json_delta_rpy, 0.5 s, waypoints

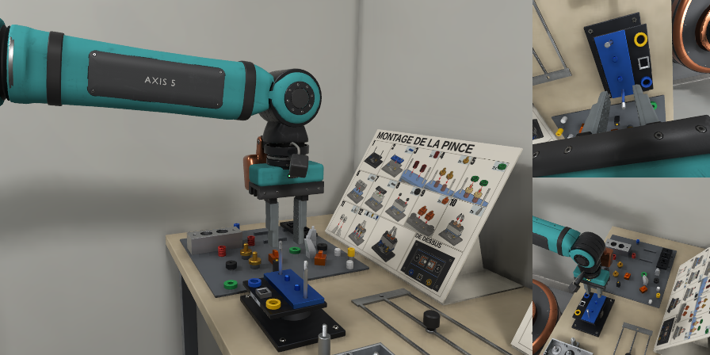R 603 -99 131, -1 0 -100, -99 17 1, 34. Camera 221 -653 364, 52 83 -19, 85 -53 -1

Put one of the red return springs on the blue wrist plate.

{"arm": {"position": {"x": 7.6, "y": 132.5, "z": 20.2}, "rotation": {"roll": 0.1, "pitch": -0.1, "yaw": -0.1}, "grip": 0.28}}
